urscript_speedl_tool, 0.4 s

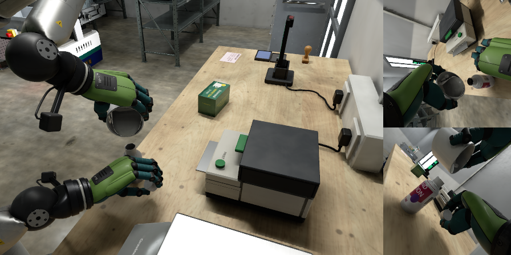R -99 449 401, 64 72 26, 52 -66 55, 22, tips 16 28 124, 21 65 125, 4 65 125, -12 60 121, -27 62 109. L -154 327 489, -8 87 48, -99 0 -17, 70, tips 15 -8 125, 21 -92 126, 4 -92 126, -13 -90 122, -27 -93 108. Camera 502, -1 59 81, 100 1 0

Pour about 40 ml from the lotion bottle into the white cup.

speedl(in_tool([0.000, 0.000, 0.000, 0.00, 0.00, 0.00]), a=5) # right
rq_move(238) # right
set_thumb([-0.003, 0.001, 0.000]) # right
set_index([0.000, 0.000, 0.000]) # right
set_middle([0.000, 0.000, 0.000]) # right
set_ring([0.000, 0.000, 0.000]) # right
set_little([0.000, 0.000, 0.000]) # right
speedl(in_tool([0.000, 0.000, 0.000, 0.00, 0.00, 0.00]), a=5) # left
rq_move(110) # left
set_thumb([0.000, 0.000, 0.000]) # left
set_index([0.000, 0.000, 0.000]) # left
set_middle([0.000, 0.000, 0.000]) # left
set_ring([0.000, 0.000, 0.000]) # left
set_little([0.000, 0.000, 0.000]) # left
